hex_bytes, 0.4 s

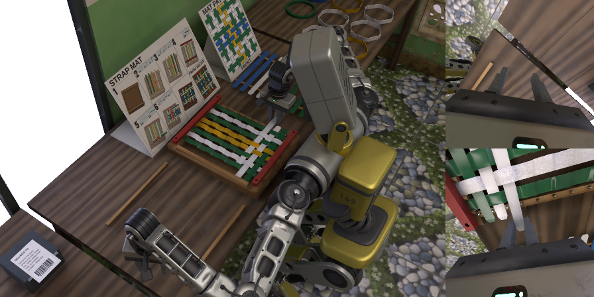R 185 1153 1133, 0 100 1, -83 0 57, 18. L -178 1100 544, 0 100 0, -99 0 11, 50. Base. Camera 1206, 0 76 65, 100 0 0

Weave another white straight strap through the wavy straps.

800800800800800800BD88008008008008008008C4800800800
